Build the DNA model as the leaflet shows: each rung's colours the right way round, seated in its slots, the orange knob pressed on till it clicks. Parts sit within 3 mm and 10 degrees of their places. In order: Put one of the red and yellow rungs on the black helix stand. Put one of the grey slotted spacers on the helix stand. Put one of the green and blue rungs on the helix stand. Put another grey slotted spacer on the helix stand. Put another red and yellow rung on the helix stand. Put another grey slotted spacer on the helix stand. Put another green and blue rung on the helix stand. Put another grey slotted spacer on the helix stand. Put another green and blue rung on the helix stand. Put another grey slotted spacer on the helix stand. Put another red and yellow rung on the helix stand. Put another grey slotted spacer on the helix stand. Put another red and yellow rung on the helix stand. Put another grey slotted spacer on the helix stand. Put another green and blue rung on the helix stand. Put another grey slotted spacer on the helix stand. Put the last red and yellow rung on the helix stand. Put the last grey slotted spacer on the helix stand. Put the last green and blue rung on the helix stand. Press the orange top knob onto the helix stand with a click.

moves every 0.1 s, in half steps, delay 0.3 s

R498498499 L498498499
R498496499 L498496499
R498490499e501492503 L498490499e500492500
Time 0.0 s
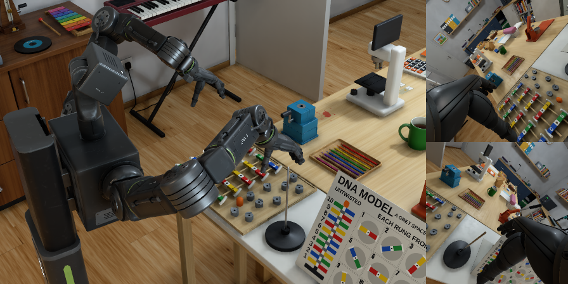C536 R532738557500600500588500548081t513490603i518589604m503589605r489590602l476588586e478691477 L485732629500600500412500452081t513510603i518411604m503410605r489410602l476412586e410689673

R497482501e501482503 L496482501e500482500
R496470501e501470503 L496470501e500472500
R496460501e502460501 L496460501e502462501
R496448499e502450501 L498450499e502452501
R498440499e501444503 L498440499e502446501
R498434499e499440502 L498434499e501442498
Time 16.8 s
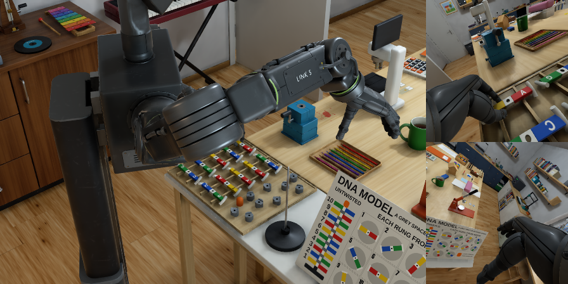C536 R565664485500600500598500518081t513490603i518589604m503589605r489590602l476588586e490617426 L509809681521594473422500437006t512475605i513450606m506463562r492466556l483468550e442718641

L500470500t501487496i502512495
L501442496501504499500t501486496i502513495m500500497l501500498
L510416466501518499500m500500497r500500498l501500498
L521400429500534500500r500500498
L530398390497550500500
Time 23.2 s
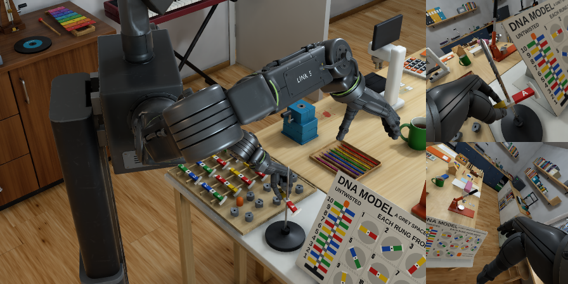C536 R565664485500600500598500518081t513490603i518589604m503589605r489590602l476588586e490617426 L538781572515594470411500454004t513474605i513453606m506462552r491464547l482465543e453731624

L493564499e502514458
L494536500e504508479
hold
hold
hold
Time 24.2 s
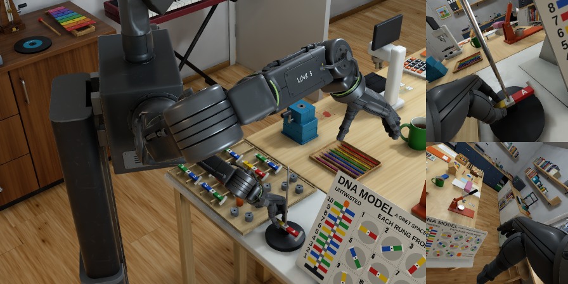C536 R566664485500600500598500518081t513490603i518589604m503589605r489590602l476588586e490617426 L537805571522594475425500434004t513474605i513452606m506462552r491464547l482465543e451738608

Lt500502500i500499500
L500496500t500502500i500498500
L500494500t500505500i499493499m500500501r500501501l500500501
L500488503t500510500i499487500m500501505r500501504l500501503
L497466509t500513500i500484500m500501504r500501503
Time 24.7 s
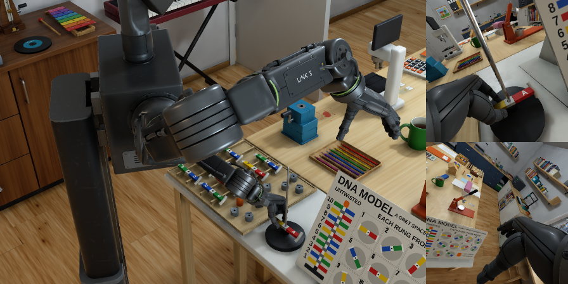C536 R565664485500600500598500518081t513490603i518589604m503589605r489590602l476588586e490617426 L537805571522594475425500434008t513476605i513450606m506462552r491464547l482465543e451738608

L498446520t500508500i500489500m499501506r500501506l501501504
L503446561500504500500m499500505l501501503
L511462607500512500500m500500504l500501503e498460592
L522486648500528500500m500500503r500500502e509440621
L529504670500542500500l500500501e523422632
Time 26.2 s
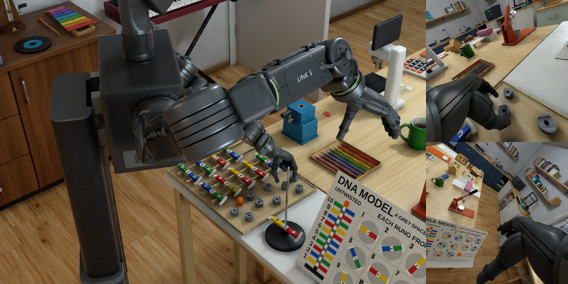C536 R566664485500600500598500518081t513490603i518589604m503589605r489590602l476588586e489617426 L545803621509595469404500471028t513489605i513433606m505463562r491466555l482467550e462714642

hold
hold
L497500497
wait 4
L500516497t500495500i500505500
L498532496
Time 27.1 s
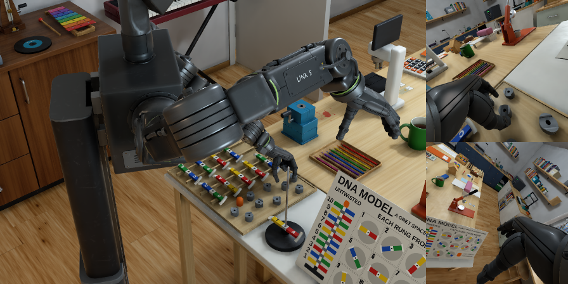C536 R565664485500600500598500518081t513490603i518589604m503589605r489590602l476588586e490617426 L545803621509595469404500471028t513489605i513433606m505463562r491466555l482467550e463714643

L498540496t500495500i500505500
L497536497t500495500i500506500
L497524500i500506500
Lt500495500i500506500
L497504500t500495500i500506500
Lt499495500i500506500
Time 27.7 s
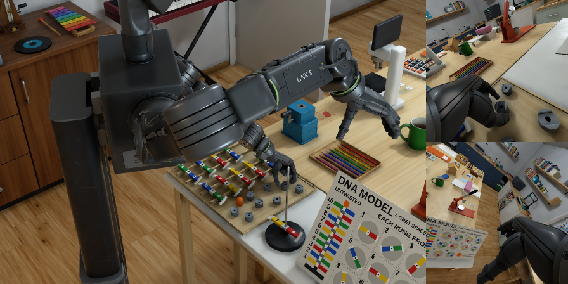C536 R565664485500600500598500518081t513490603i518589604m503589605r489590602l476588586e490617426 L545808621509595469404500471020t513483605i513439606m505463562r491466555l482467550e464717639

L499500499t499498499i500503499
L499496499t500494498i501507498m500500499r500500499
L499470499t501489497i502511496m500500497r500500497l501500498
L498436493500502500500t502487497i502512496
L498394482t501487497m500500497
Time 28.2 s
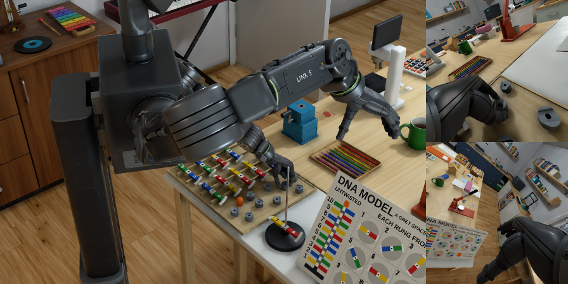C536 R565664485500600500598500518081t513490603i518589604m503589605r489590602l476588586e489617426 L545810621509595469404500471013t513479605i513445606m505463562r491466555l482467550e465718638

L496360466499504499500m500500497r500500498l501500498
L495338453r500500498e473424563
L491328445499504499500m500500497r500500498l500500498
L491326439
L490326438499504501500m500500498r500500498l500500498
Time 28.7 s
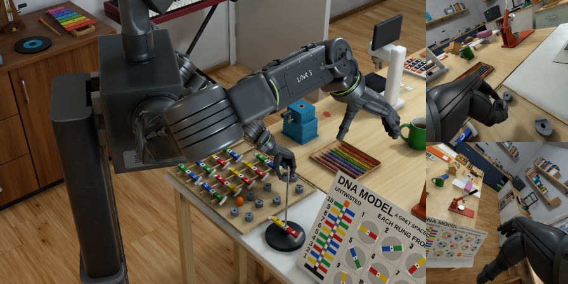C536 R565664485500600500598500518081t513490603i518589604m503589605r489590602l476588586e489617426 L545796619509595469404500472012t513479604i513446605m505463558r492466552l483467547e460712645

L491326437499506501500m500500498r500500498l500499498
L491332428
L487358403499506501500e534478505
L485392373t502487497m500499498r500499499l500499499e556514482
L485436345500506500500
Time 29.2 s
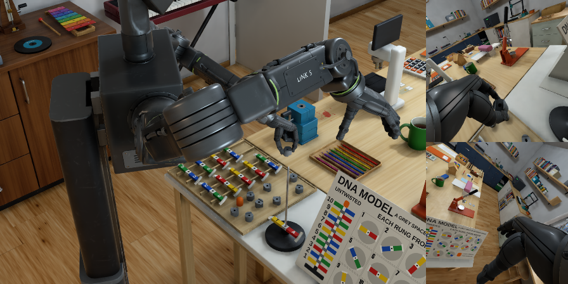C536 R565664485500600500598500518081t513490603i518589604m503589605r489590602l476588586e490617426 L544762608509595469404501473012t513479604i513446605m505463555r492466549l482467544e457698655

L484472333
L485494350
L487502380r500499499l500499500
L489502424497502500500
hold
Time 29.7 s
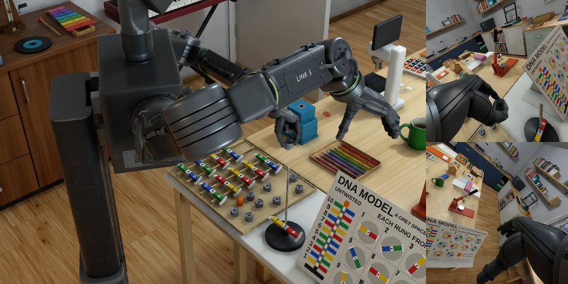C536 R565664485500600500598500518081t513490603i518589604m503589605r489590602l476588586e490617426 L542743586508595469403500476012t513478605i513446605m505462552r492466548l482466543e467701650

hold
hold
L499500501500500500500
hold
L497500500503500500500
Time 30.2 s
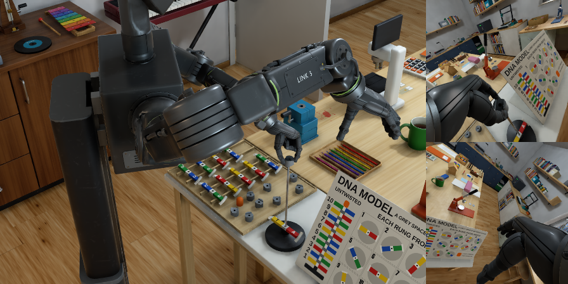C536 R565664485500600500598500518081t513490603i518589604m503589605r489590602l476588586e489617426 L540743567507594468403500478012t513478605i513446605m505462552r492465547l482465543e475710641

L496504502
L496506502504498501500
L497510503
L499510501
L499512501
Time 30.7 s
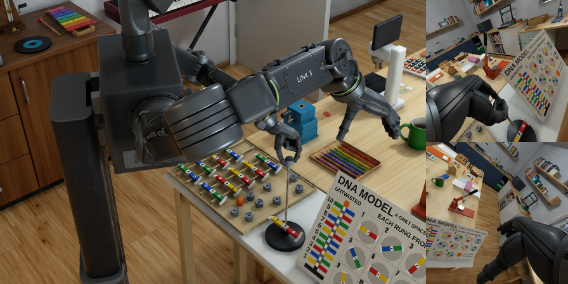C536 R566664485500600500598500518081t513490603i518589604m503589605r489590602l476588586e490617426 L540743567507595469403500478012t513478605i513446605m505462552r492465547l482465543e475710641

L499512501
L497514503e500498503
L496510502
hold
L497502500
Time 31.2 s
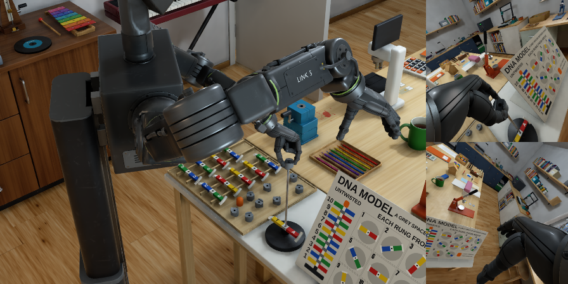C536 R565664485500600500598500518081t513490603i518589604m503589605r489590602l476588586e490617426 L540745567507595470403500477012t513478605i513446605m505462552r492465547l482465543e475711640

hold
hold
hold
hold
hold
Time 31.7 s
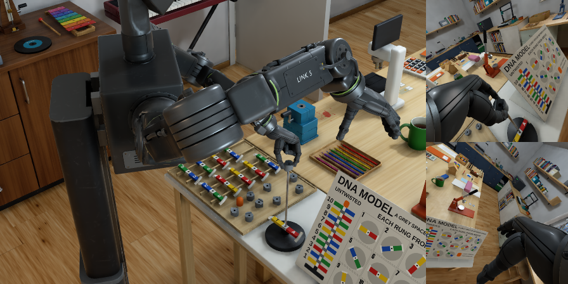C536 R565664485500600500598500518081t513490603i518589604m503589605r489590602l476588586e489617426 L540747567507595470403500477012t514478605i513446605m505462552r492465547l482465543e475711640

L497498503
hold
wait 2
L499510501
L499524501
L497554500
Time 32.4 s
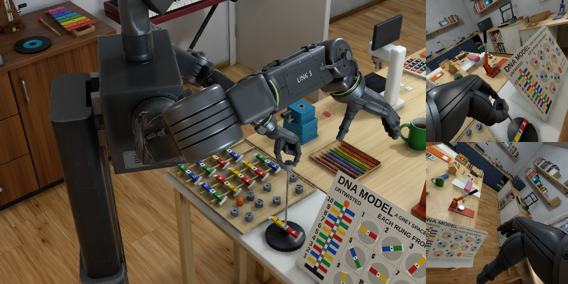C536 R565664485500600500598500518081t513490603i518589604m503589605r489590602l476588586e489617426 L540747568507595470403500477012t514478605i513446605m505462552r492465547l482465543e475711641

L497580500
L496606502
L496620502e477532478
L496628502e480534475
L497630503e482534469
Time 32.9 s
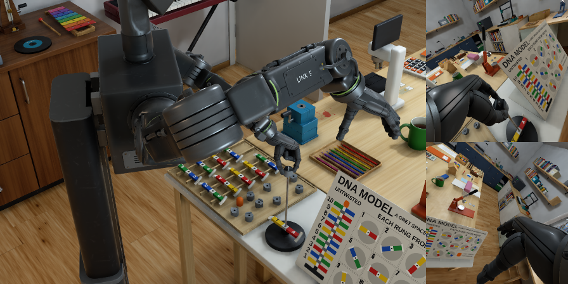C536 R565664485500600500598500518081t513490603i518589604m503589605r489590602l476588586e490617426 L540752568507595470403500477012t514478605i513446605m505462552r492465547l482465543e473713639

L496630502e485538464
L496628502e486538459
L497624500e490538455
L499612501e493536455
L499588501e496528460
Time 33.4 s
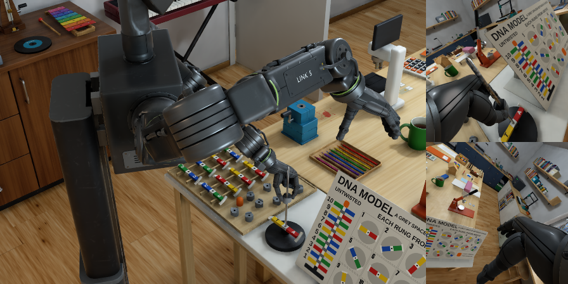C536 R565664485500600500598500518081t513490603i518589604m503589605r489590602l476588586e490617426 L540779568507595470403500477012t514479605i513446605m505462552r492465547l482465543e469720634

L499560501e499520472
L497534500
Lt499487496i501511497r500499500
L499504501
hold
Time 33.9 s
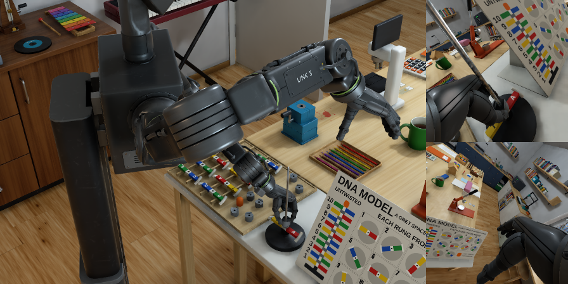C536 R565664485500600500598500518081t513490603i518589604m503589605r489590602l476588586e490617426 L540800568507595470403500477012t514479605i513446605m505462552r492465547l482465543e467727626

hold
Lt500494499i501506499
L499498501t500500501i500501500
Lt500501500i500499500
Lt500501500i500498500
Lt500501499i500498499
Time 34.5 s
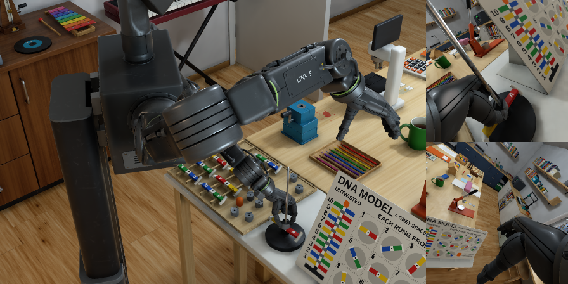C536 R565664485500600500598500518081t513490603i518589604m503589605r489590602l476588586e490617426 L540802567507595470403500477012t514479604i513446605m505462552r492464547l482465543e467727625

L497498500t500502500i500497500
L497494500t500508500i500491500m500501504r500502502l500502502
L496488502t499506500m500502506r500501503l500501502
L495472509i500494500m500501507r500501506l501502504
L489456523m500500505r500501505l500500503
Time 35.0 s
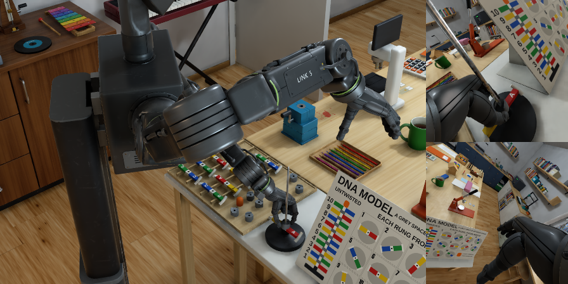C536 R566664485500600500598500518081t513490603i518589604m503589605r489590602l476588586e490617426 L540801568507595470403500477016t514481604i513443605m505462552r492464547l482465543e467727625

L476456557503496500500m500500504r500500503l500500502
L459468596506490500500r500500502l500500501
L444482626507484501500l501501503e441450577
L437490642507482501500e437440578
L438496650509482503500
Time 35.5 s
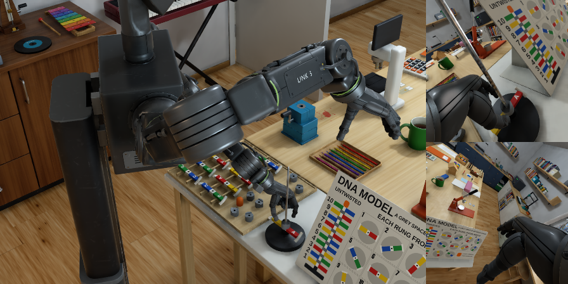C536 R566664485500600500598500518081t513490603i518589604m503589605r489590602l476588586e490617426 L539796571507595471403500476026t513487604i513434605m505464561r492466554l482466547e466725630

L436500652507482504500r500500501
L439504652509482503500
L438508650509480503500
L438512650510480504500e456442541
L436516652509480505500
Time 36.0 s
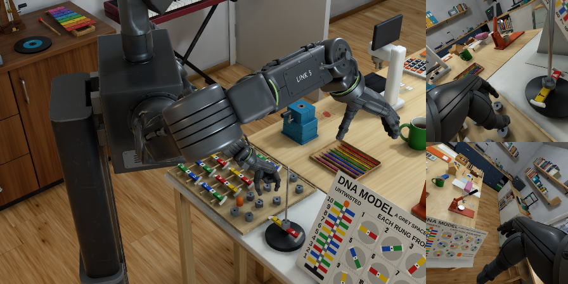C536 R565664485500600500598500518081t513490603i518589604m503589605r489590602l476588586e490617426 L528794598509597476406500465026t513487604i513434605m505464562r492466555l482467550e453714645

L435518650509482505500
L435518650509482505500
L435518650509480505500
L435518647510480504500
L436518646509480505500
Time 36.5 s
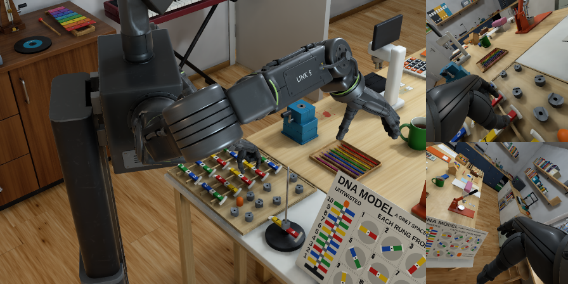C536 R565664485500600500598500518081t513490603i518589604m503589605r489590602l476588586e490617426 L515797629509598483412500453026t513487604i513434605m505464562r492466556l482467550e443702653

L439518640507482504500e486484506
L448514622507484504500
L459508596506488503500
L473504557
hold
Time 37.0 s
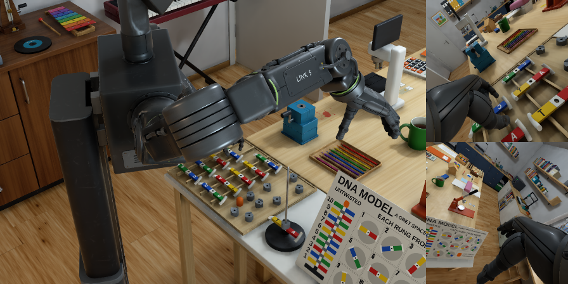C536 R565664485500600500598500518081t513490603i518589604m503589605r489590602l476588586e490617426 L503801659507599489419500442026t513487604i513434605m505464562r492466556l482467550e438696655

hold
hold
hold
hold
L499498499
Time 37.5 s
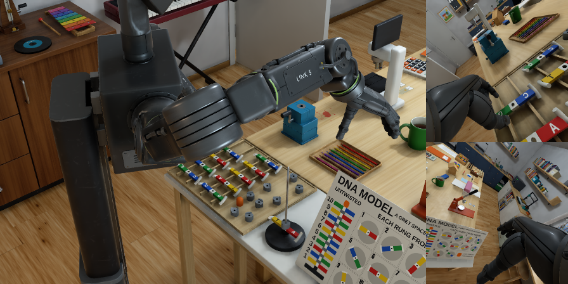C536 R565664485500600500598500518081t513490603i518589604m503589605r489590602l476588586e490617426 L498802672507599492422500438026t513487604i513434605m505464562r492466556l482467550e437695656

hold
hold
L500498497
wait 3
L497514497t500497500i500503500
L497528497t500495500i500505500
L497536497t500495500i500505500
L497532497t500496500i500505500
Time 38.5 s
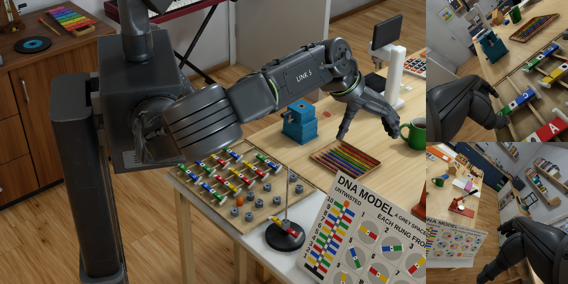C536 R565664485500600500598500518081t513490603i518589604m503589605r489590602l476588586e490617426 L498802671507599492422500438026t513487604i513434605m505464562r492466556l482467550e437695656

L499524499t500496500i500505500
L499514499t500496500i500505500
Lt500496500i500505500
L499502499t500496500i500505500
Lt499496500i500505500
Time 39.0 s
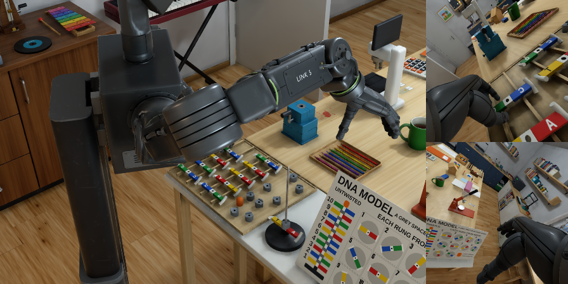C536 R565664485500600500598500518081t513490603i518589604m503589605r489590602l476588586e490617426 L498808671507599492422500438015t513481604i513442605m505464562r492466556l482467550e437701653

Lt500496500i501505500
Lt500496500i501505500
Lt500495500i501505500
Lt500499499i500502499
L499494499t500494498i500506498r500500499l500500499
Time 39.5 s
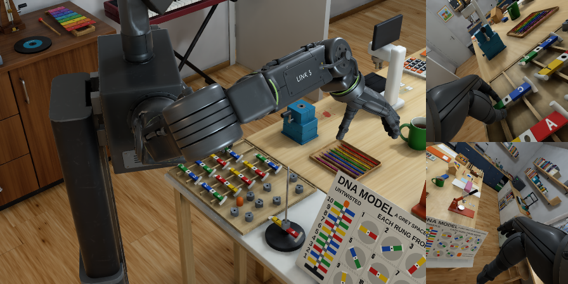C536 R565664485500600500598500518081t513490603i518589604m503589605r489590602l476588586e490617426 L498809671507599492422500438006t513475605i513449606m505464562r492466556l482467550e437702652

L499472499t501490497i501510496m500500498r500500497l500500498
L501444493500502500500t501488497i502511496m500500497
L513418469500518500500i502511496r500500498l501500498
L529404434500534500500t501488496i502511496m500500497r500500498l501500498
L544402401500552500500r500500498
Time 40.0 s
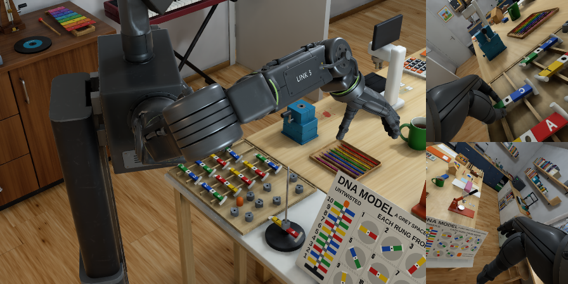C536 R565664485500600500598500518081t513490603i518589604m503589605r489590602l476588586e490617426 L498807671507599492422500438003t513473604i513451605m505464561r492466554l482467549e437701653

L555406378500562500500m500500497r500500498l500500498
L560410367499570501500
L561414363497574500500m500500497r499500498l500500498
L560416361497574500500
L560416361499574499500m500500498r500500498l500499498
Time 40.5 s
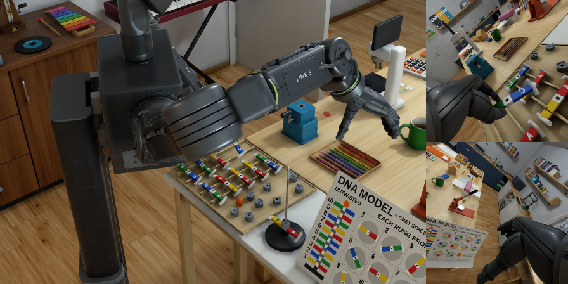C536 R565664485500600500598500518081t513490603i518589604m503589605r489590602l476588586e490617426 L505789656504600492408500462003t512473604i514451605m505464557r492466551l483467546e438686659

L561414360499574499500
L561414360499574499500
L563412358497574500500t502489497m500499499r500499499l500499499e568494501
L563412358497576500500e578502497
L566410358497576500500e590506492
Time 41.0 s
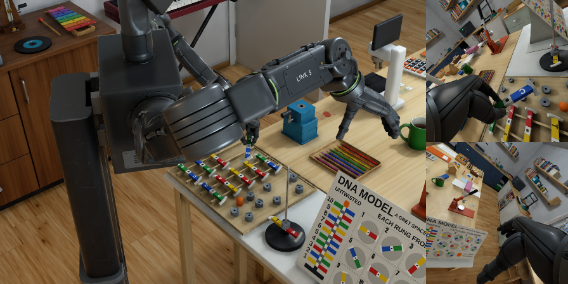C536 R565664485500600500598500518081t513490603i518589604m503589605r489590602l476588586e490617426 L517772629499600491401500510003t512473604i514451605m506463554r492466548l482466544e443680661

L563412358499576499500e600512485
L561412357499576499500r499499499l500499500e614512476
L561414357499574499500
L561424357497574500500
L561440360499570501500
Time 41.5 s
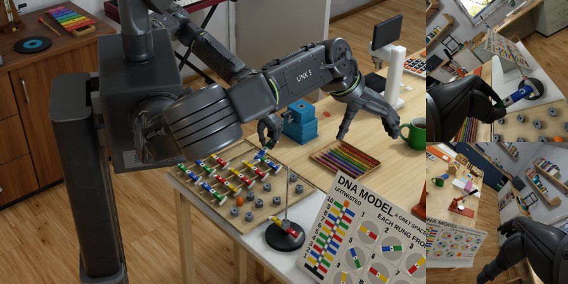C536 R565664485500600500598500518081t513490603i518589604m503589605r489590602l476588586e490617426 L530755601494600492418500557004t513473604i514451605m506462553r492465548l482465543e458681660

L553464377500558500500
L541484401499542499500
L522496439499526499500
L509500470
hold
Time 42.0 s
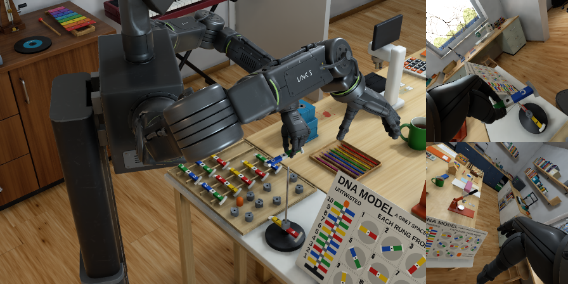C536 R566664485500600500598500518081t513490603i518589604m503589605r489590602l476588586e489617426 L541744576491599495450499587004t513473604i514451605m506462553r491464547l482465543e484684650

hold
hold
hold
hold
hold
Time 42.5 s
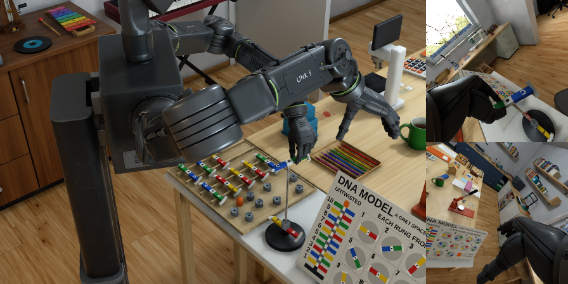C536 R565664485500600500598500518081t513490603i518589604m503589605r489590602l476588586e489617426 L545744568490599496461500592004t513473604i514451605m506462553r491464547l482465543e491686645

hold
L496500502
hold
hold
hold
L499502499500500503500
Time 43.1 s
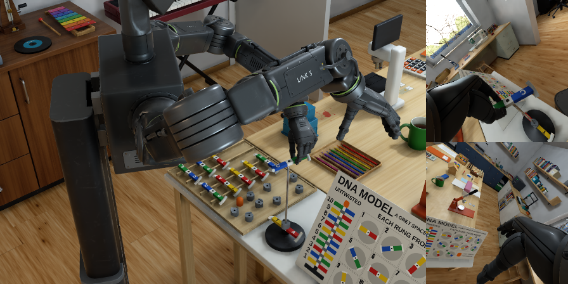C536 R565664485500600500598500518081t513490603i518589604m503589605r489590602l476588586e489617426 L545744568490599496461500592004t513473604i514451605m506462553r491464547l482465543e491686645

L497506497497500506500
L497508497
L497510500
L497514500
L497518500
hold
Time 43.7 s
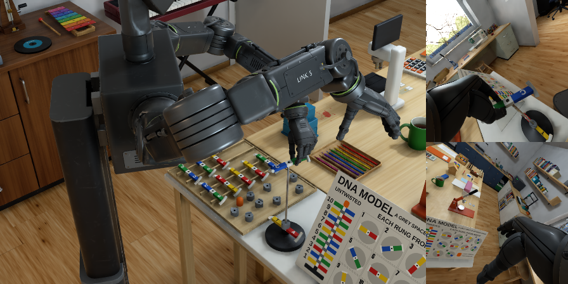C536 R565664485500600500598500518081t513490603i518589604m503589605r489590602l476588586e489617426 L544745568488599495461500592004t513473604i514451605m506462553r491464547l482465543e491687645

hold
hold
hold
hold
L497512500500502500500
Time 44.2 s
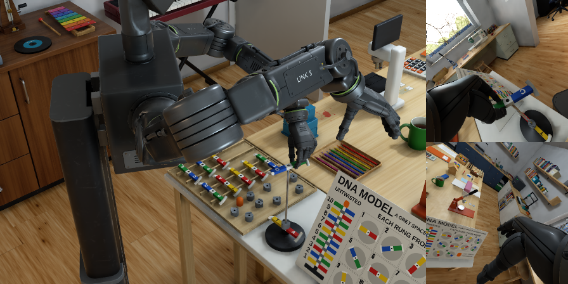C536 R565664485500600500598500518081t513490603i518589604m503589605r489590602l476588586e489617426 L544747568488599494461500592004t513473604i514451605m506462553r491464547l482465543e491688644

L499528499500506500500e510506490
L497554497500516500500e514522480
L498578496500528500500e519536466
L498600496500538500500
L498610493500544500500
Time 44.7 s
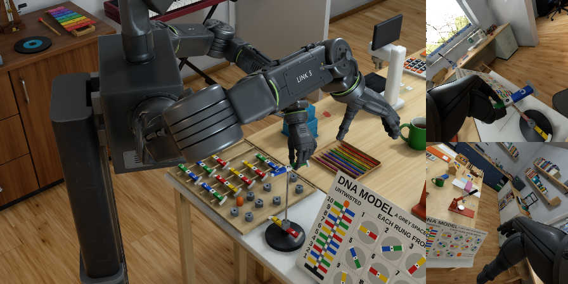C536 R565664485500600500598500518081t513490603i518589604m503589605r489590602l476588586e489617426 L544749568488599495462500592004t513473604i514451605m506462553r491464547l482465543e492689644

L497614492501546499500
L497614489501546499500
L495614490500546497500
L497614492500546497500
L496610493500542497500
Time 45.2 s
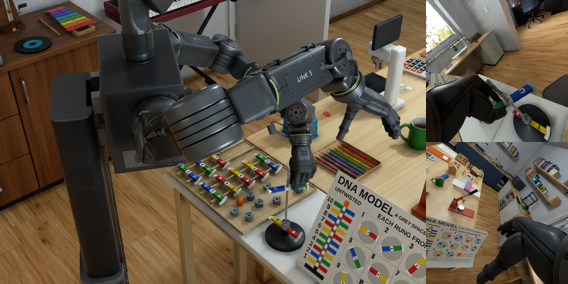C536 R565664485500600500598500518081t513490603i518589604m503589605r489590602l476588586e489617426 L545766567486599497482500598004t513473604i514451605m506462553r491464547l482465543e496699635

L496602493501538499500
L496580496501526499500
L496558499
L497532500
hold
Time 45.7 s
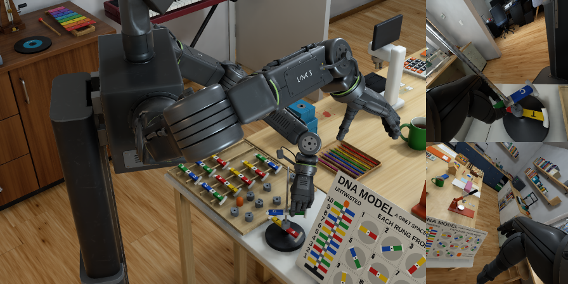C536 R565664485500600500598500518081t513490603i518589604m503589605r489590602l476588586e489617426 L544791566486599502516501599004t513473604i514451605m506462553r491464547l482465543e500711616

hold
hold
hold
hold
Lt501493498i501506498
